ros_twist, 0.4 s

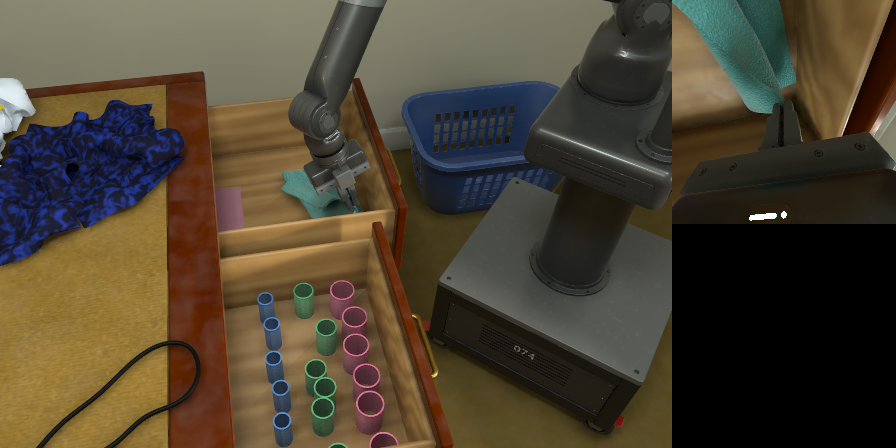R 388 422 100, -24 -18 -95, -51 -82 28, 3. Camera -87 1171 977, 39 -57 -73, -83 -56 0

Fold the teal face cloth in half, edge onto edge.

twist: {linear: {x: -0.012, y: -0.027, z: -0.101}, angular: {x: -0.14, y: 0.21, z: -0.03}}
gripper: {position: 0.000}
